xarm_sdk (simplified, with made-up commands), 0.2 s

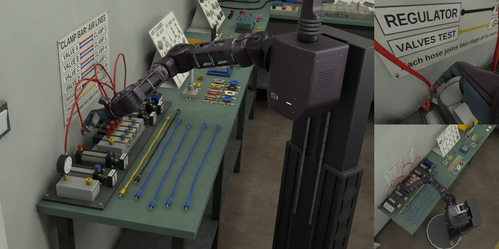R 560 -481 118, 69 -4 -73, -11 -99 -5, 2, tips 13 29 104, 13 49 105, 5 38 52, -8 35 47, -17 32 45. Base. Camera 1131 990 924, -50 -74 -45, -84 55 3
arm.set_servo_cartesian([559.6, -481.3, 117.9, -176.4, -43.2, -8.6])
arm.set_gripper_position(26)
arm.move_thumb(12.6, 28.7, 103.6)
arm.move_index(13.4, 49.4, 104.9)
arm.move_middle(5.5, 38.1, 52.4)
arm.move_ring(-7.9, 34.9, 47.3)
arm.move_little(-17.3, 31.9, 45.2)
base.move(0.0, 0.0, 0.0)

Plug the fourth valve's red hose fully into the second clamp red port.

arm.set_servo_cartesian([565.1, -477.9, 113.9, -171.5, -44.4, -12.0])
arm.set_gripper_position(0)
arm.move_thumb(14.9, 43.8, 98.2)
arm.move_index(16.4, 32.8, 98.0)
arm.move_middle(5.4, 37.6, 52.7)
arm.move_ring(-7.9, 34.4, 47.5)
arm.move_little(-16.9, 32.2, 45.5)
